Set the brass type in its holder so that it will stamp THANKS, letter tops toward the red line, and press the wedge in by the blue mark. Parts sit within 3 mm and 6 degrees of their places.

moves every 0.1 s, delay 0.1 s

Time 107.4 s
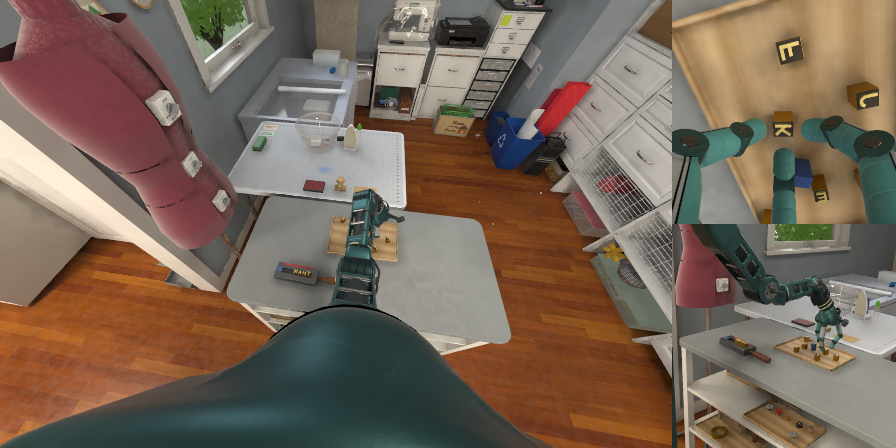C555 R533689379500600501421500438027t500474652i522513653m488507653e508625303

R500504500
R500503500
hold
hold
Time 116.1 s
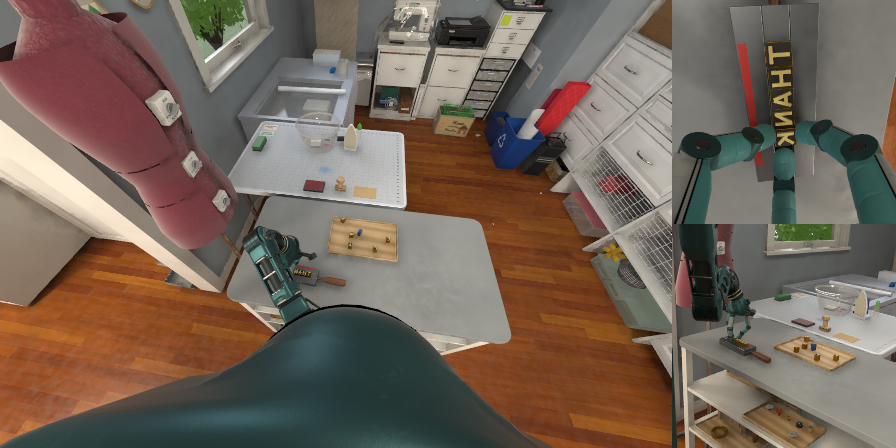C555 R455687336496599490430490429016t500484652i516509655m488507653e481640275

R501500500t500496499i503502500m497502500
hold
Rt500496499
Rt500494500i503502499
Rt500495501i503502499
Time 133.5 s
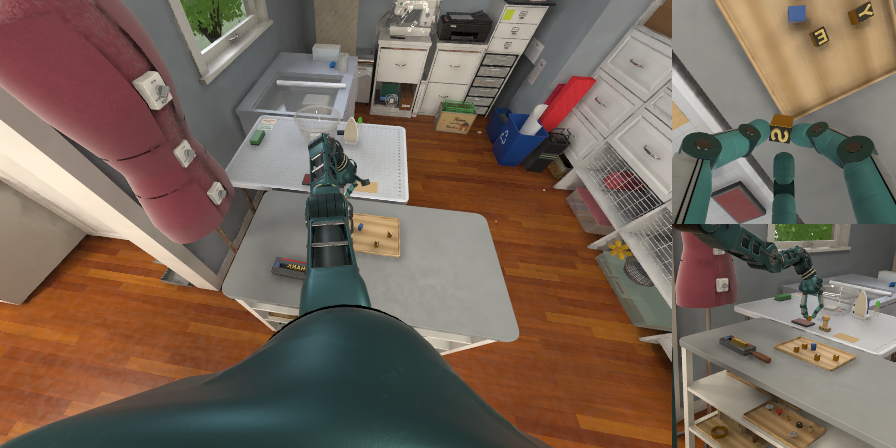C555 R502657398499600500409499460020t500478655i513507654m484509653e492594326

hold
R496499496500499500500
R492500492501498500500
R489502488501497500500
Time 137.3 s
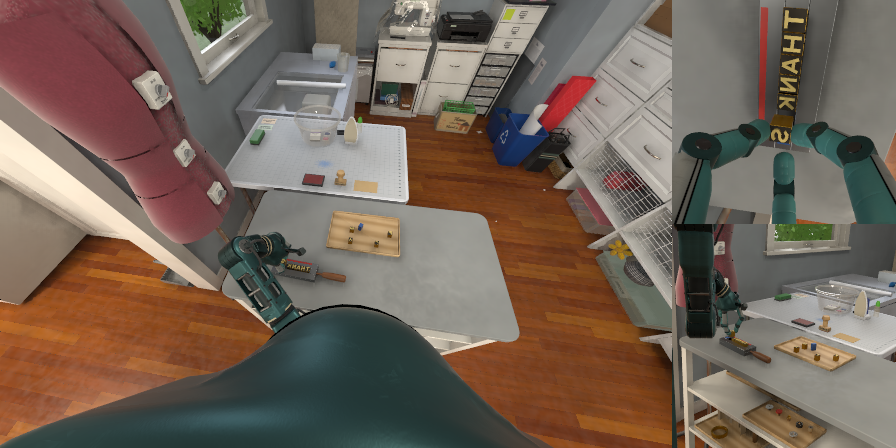C555 R449672336500599513441510420020t500478655i513507654m484509653e479642269

R500504500499500499500
R500503499
R500502500
R500502500
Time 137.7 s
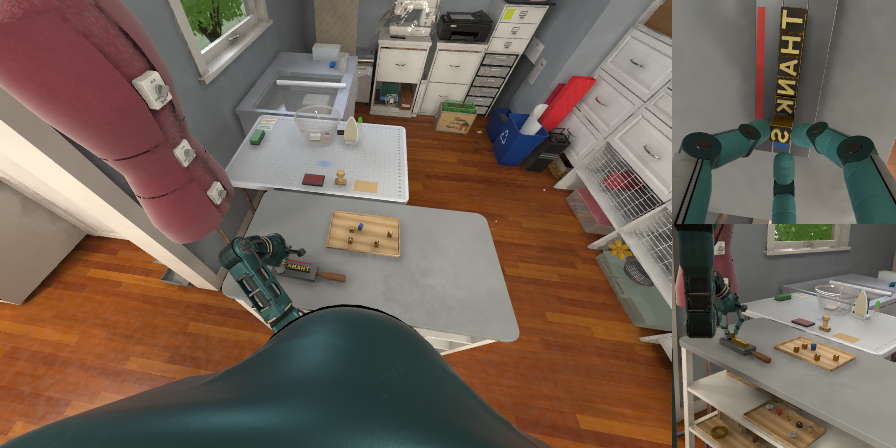C555 R449674336501599512441510420020t500478655i513507654m484509653e479642268

hold
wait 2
R500500500
R500501500
R500502500
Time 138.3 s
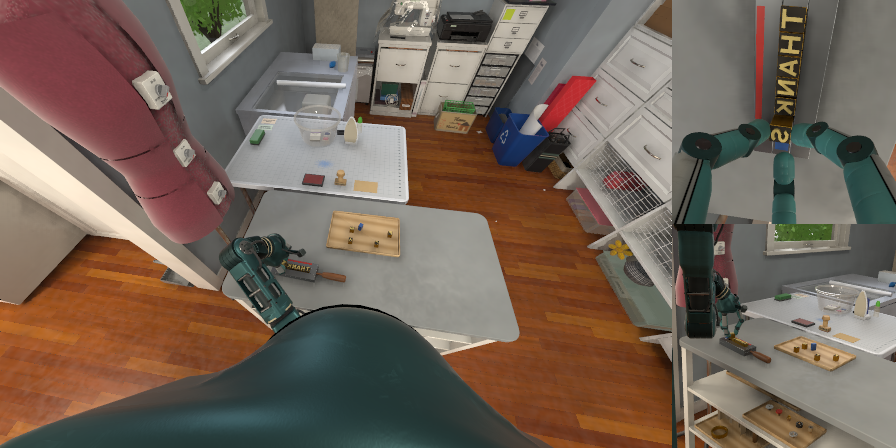C555 R449674336501599512441510420020t500478655i513507654m484509653e479642268

R500502499
R500502499
R501502500
hold
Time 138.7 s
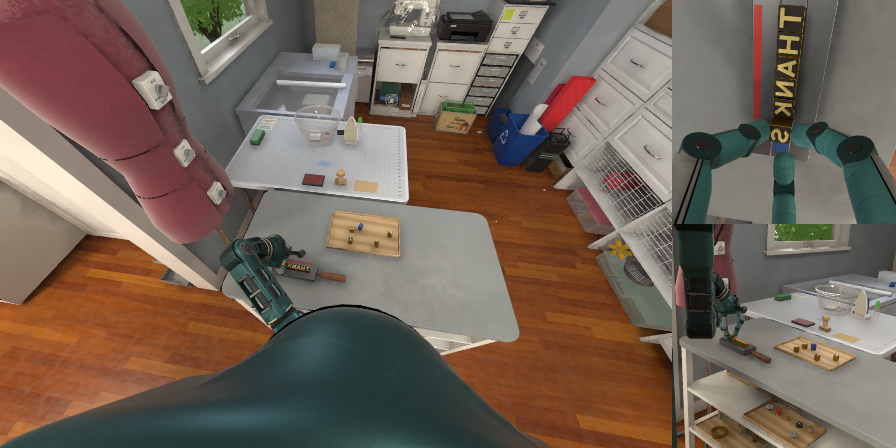C555 R449675335501599512441510420020t500478655i513507654m484509653e480642268

R500500500
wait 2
R500501500
R500502500
R500503500
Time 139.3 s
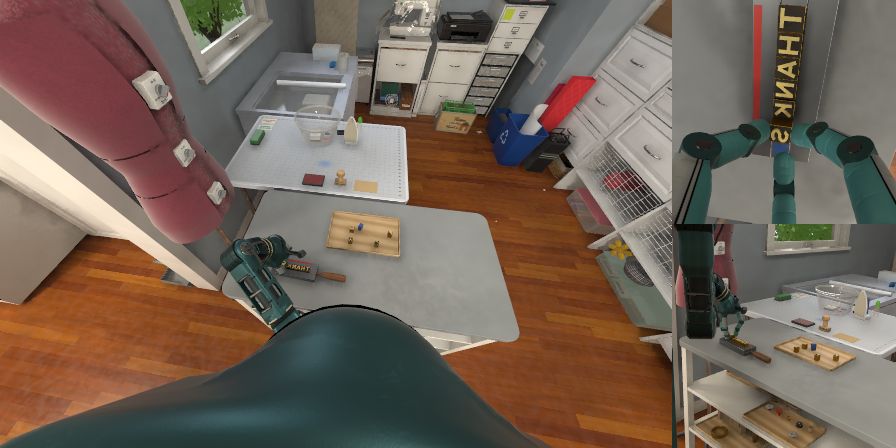C555 R449675336501599512441510420020t500478655i513507654m484509653e480642268

R500503500
R500502500
hold
hold
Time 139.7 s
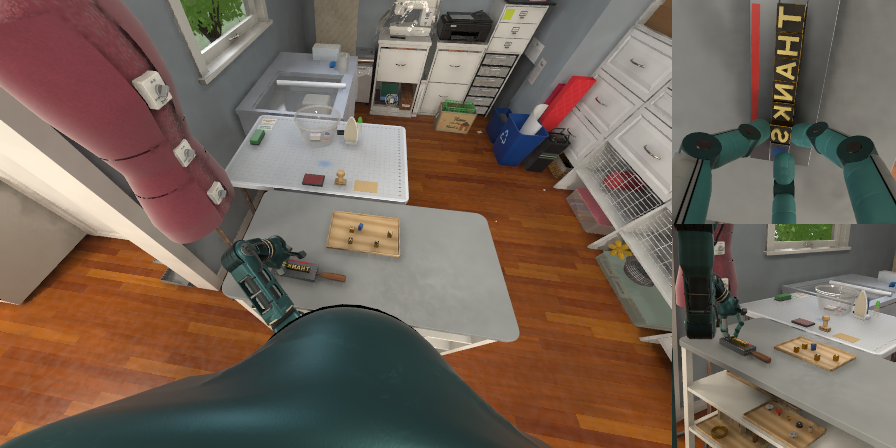C555 R449677335501599512441510420020t500478655i513507654m484509653e480642268

R501499500
R502499499
R503500499
hold
R502500500
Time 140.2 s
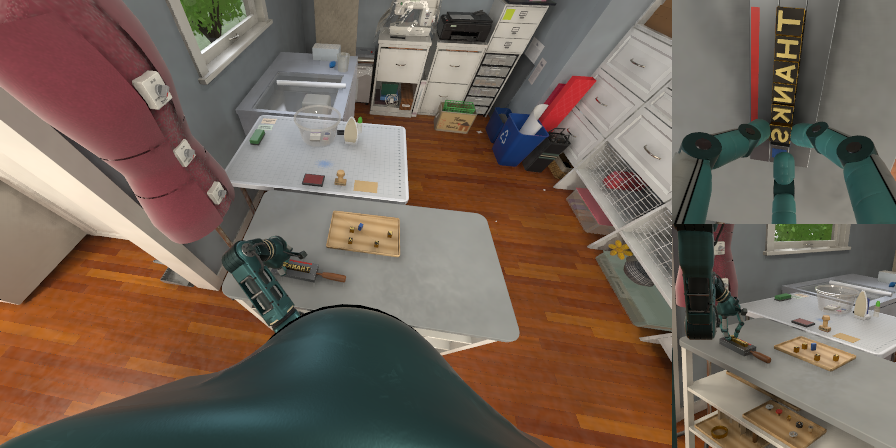C555 R450677335501599512441510420020t500478655i513507654m484509653e480642267

hold
hold
R501500499
hold
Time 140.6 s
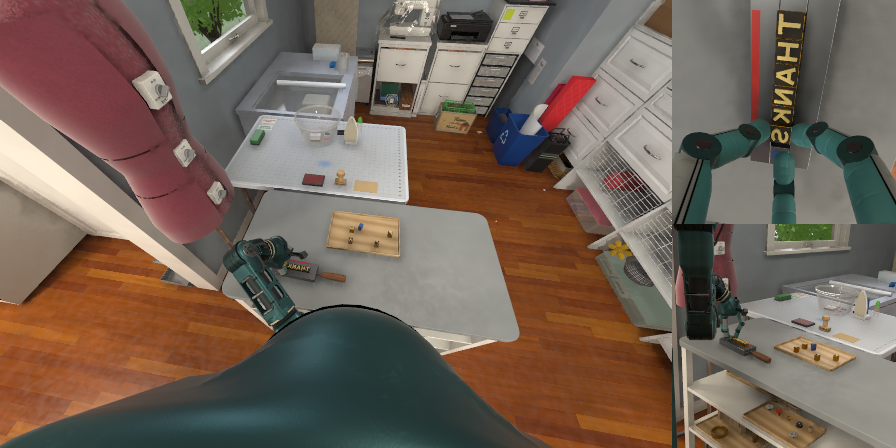C555 R450677335501599512441510420020t500478655i513507654m484509653e481642267

hold
R501500500t500496499i503502500m497502500
hold
Rt500496499
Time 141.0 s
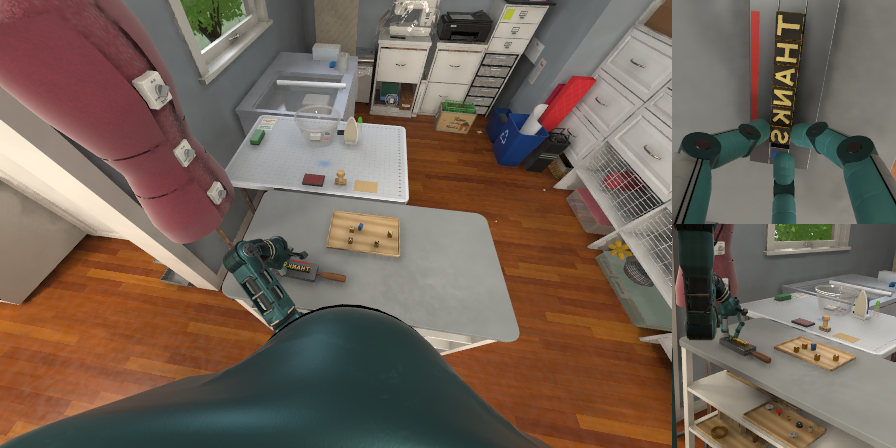C555 R450677335501599512441510420022t500477655i513508654m484510653e481642267

Rt500496499i503502500
Rt500498499i503502500
Rt500500499
Ri503502499
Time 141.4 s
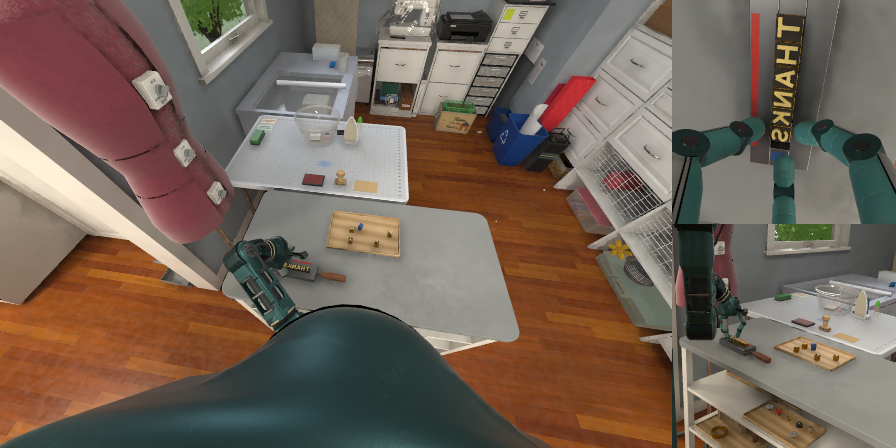C555 R451677335501599512441510420030t500472653i517510654m481511653e481642267

Rt500502499i503502499
hold
Ri503502500
hold
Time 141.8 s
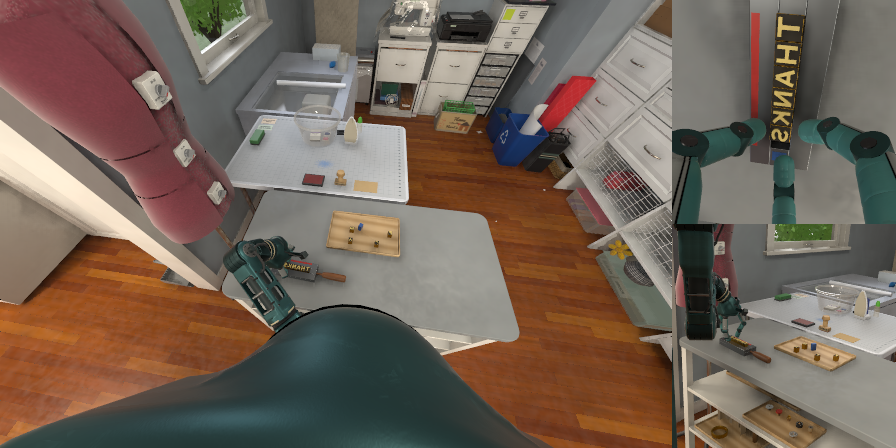C555 R451677335501599512441510420031t500474652i520512653m481511653e481642267

hold
R500498500
R500496500i500500499
R500493500
R500490501
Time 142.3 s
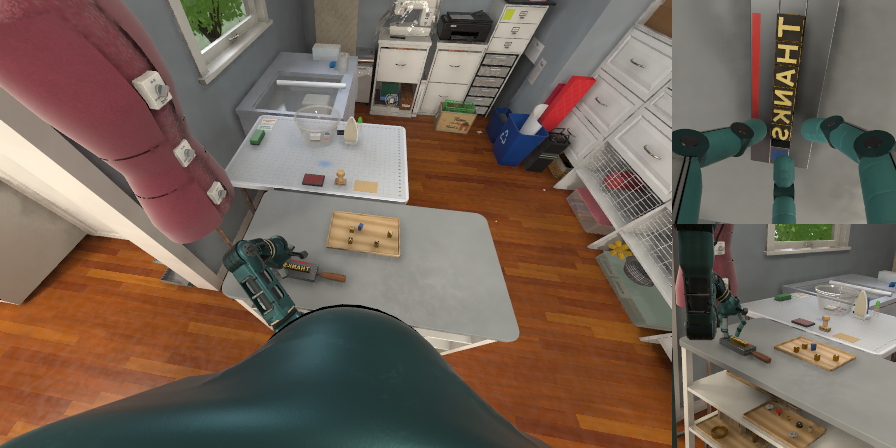C555 R450676335501599512441510420032t500474652i522513653m481511653e481642267

R500488500
R500487500
R499491500
hold
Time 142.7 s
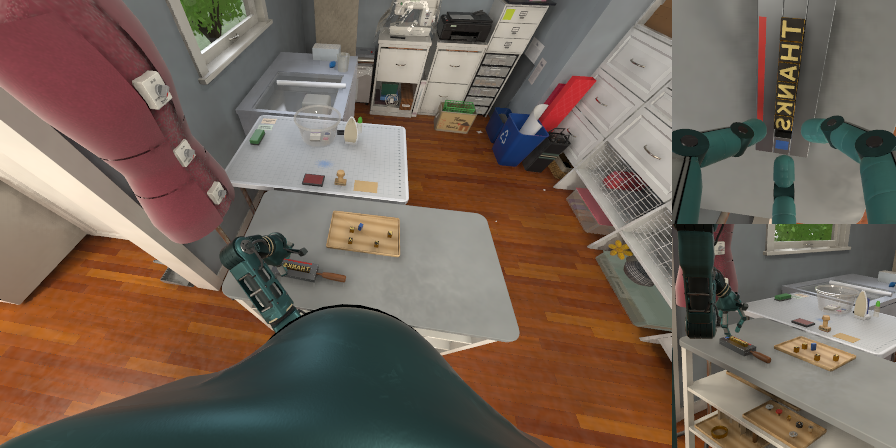C555 R451671335501599512441510420032t500474652i522513652m481511653e480642269

hold
hold
R507500504500501500500
R514500509499503500500
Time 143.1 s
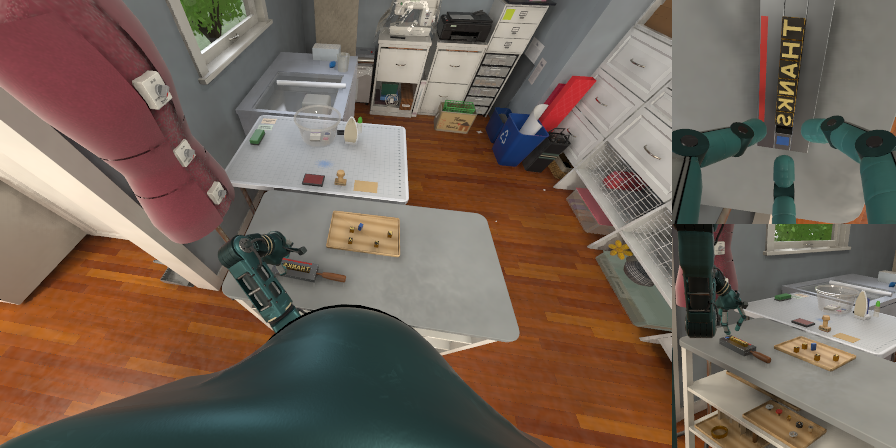C555 R451670335501599512441510420032t500474652i522513652m481511653e479642269

R520500513499504501500
R524499516499504501500
R529499519499505500500
R533498521499506500500
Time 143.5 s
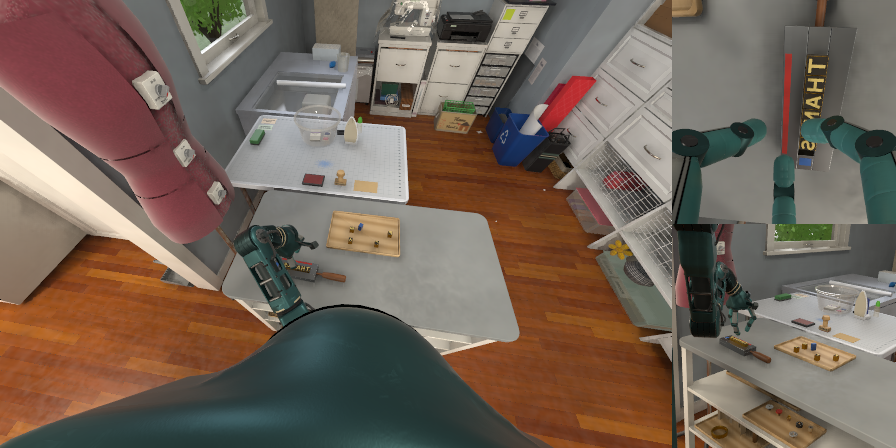C555 R460670342500599510436508424032t500474652i522513652m481511653e481641272

R536499524499507500500
R537500525498507500500
R538499526498507500500
R537498526499507500500
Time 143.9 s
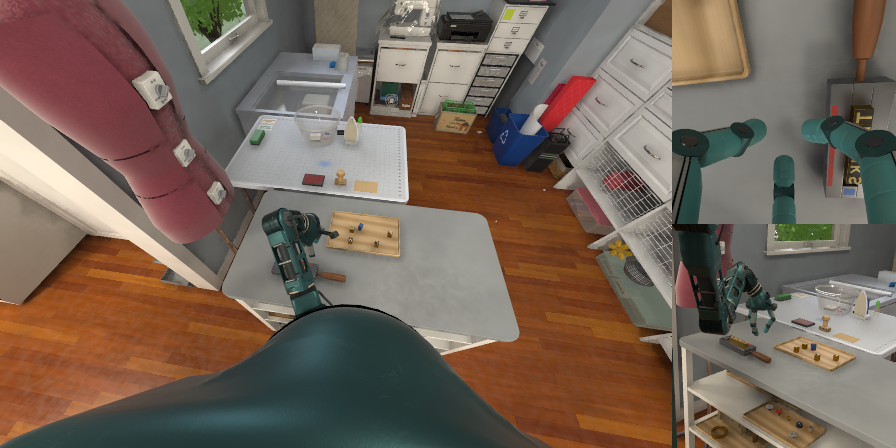C555 R476670352501600507428506430032t500474652i522513652m481511653e485640278

R539499525499508500500
R540500524498508501500
R540500525498507501500
R539499525499507500500
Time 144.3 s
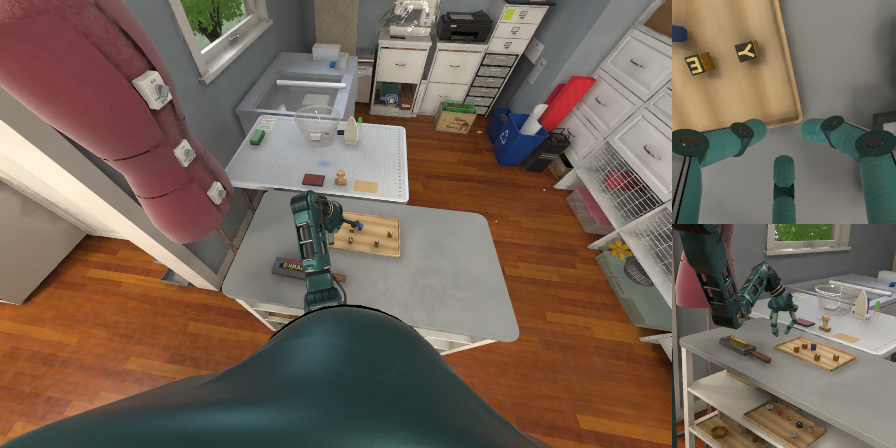C555 R493669363500600504421503439032t500474652i522513652m481511653e490636288

R538499524499507500500
R536499522499507500500
R532499520499506500500
R528499518499505500500
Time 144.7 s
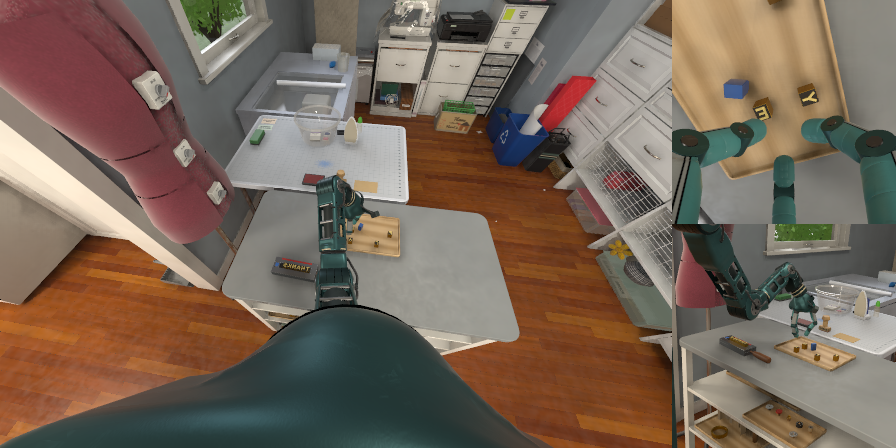C555 R511669375500600501414500448032t500474652i522513652m481511653e497627301

R524500516499505500500
R519502513500504500500
R512505508
R505507503500501499500
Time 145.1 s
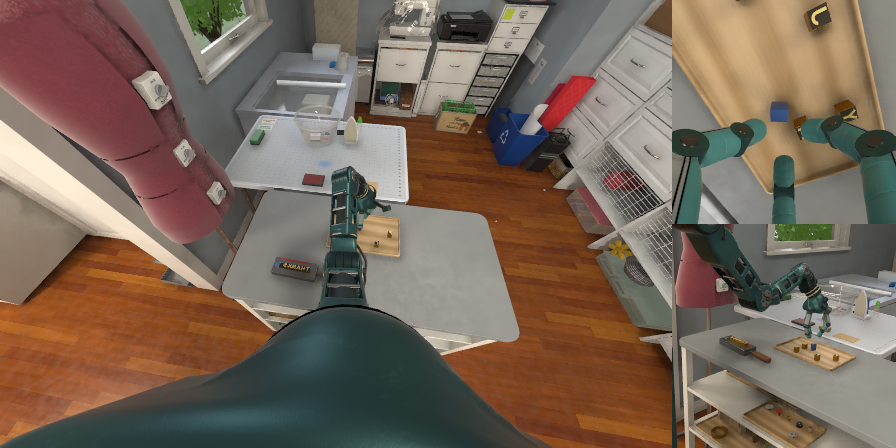C555 R519670380499600500412499453032t500474652i522513652m481511653e501622306

R501505502
hold
hold
hold
R499503499
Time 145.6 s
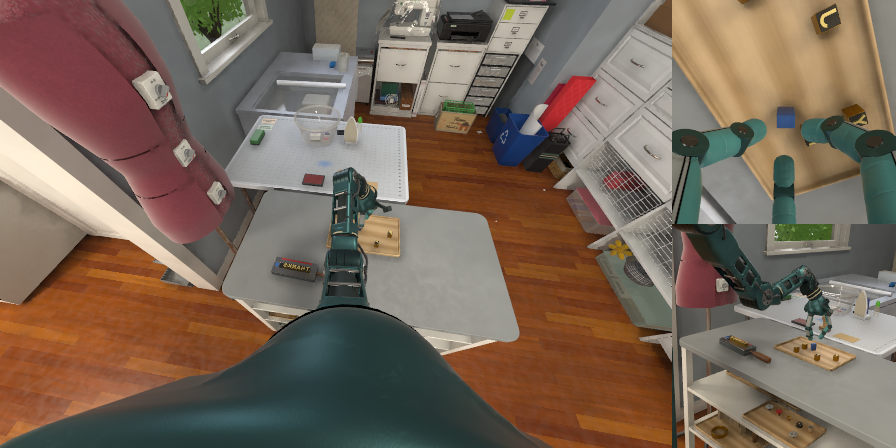C555 R520672381500600500411500454032t500474652i522513652m481511653e501622307

R498506499
R498508499501500500500
R498508500
R499508500
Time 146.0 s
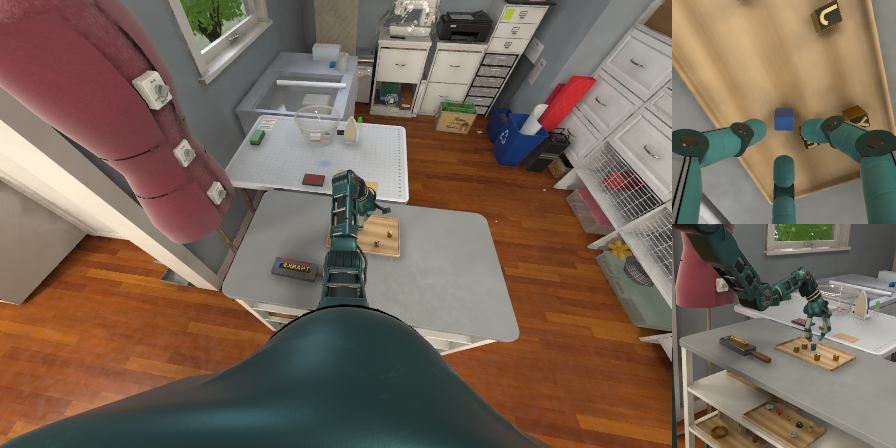C555 R519674381500600500411501454032t500474652i522513652m481511653e501622306

R500508500
R500508500
R500506499
R500504499
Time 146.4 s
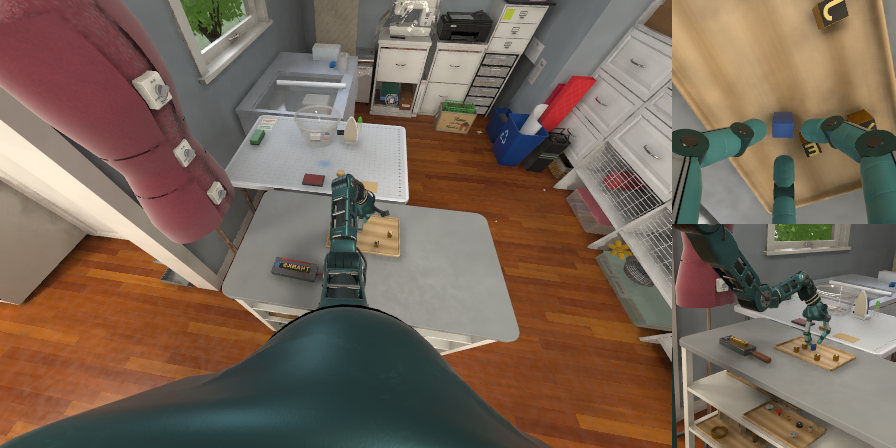C555 R519678381500600501411501454032t500474652i522513652m481511653e501623306

R500503499
hold
hold
hold
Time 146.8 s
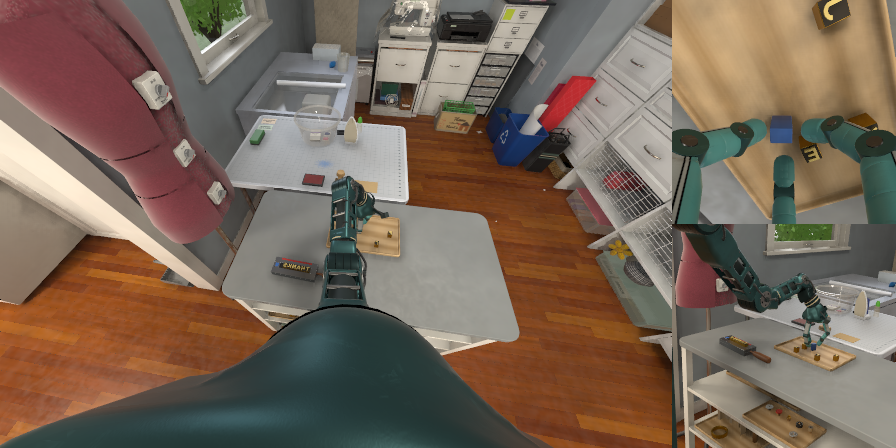C555 R519679380500600501411501454032t500474652i522513652m481511653e501623306

R501500501
hold
R501499501
hold
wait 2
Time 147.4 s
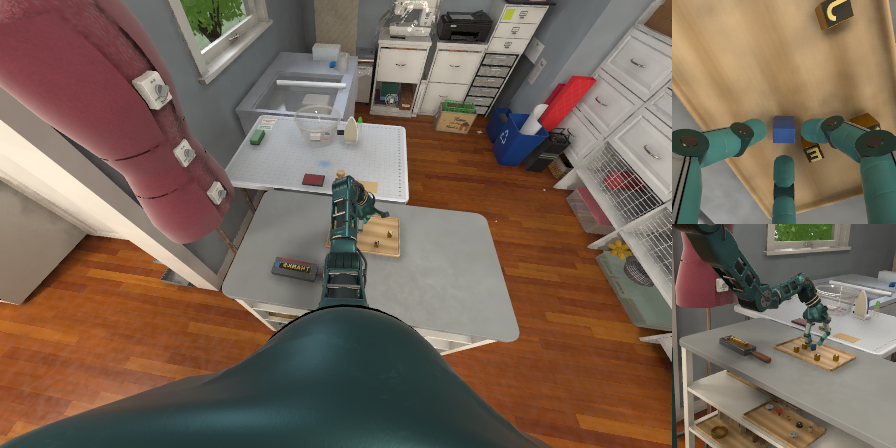C555 R519679381500600501411501454032t500474652i522513652m481511653e501623306

Rt500504501i497498501
hold
Rt500505500
Rt500505500i497498501
Ri497498501
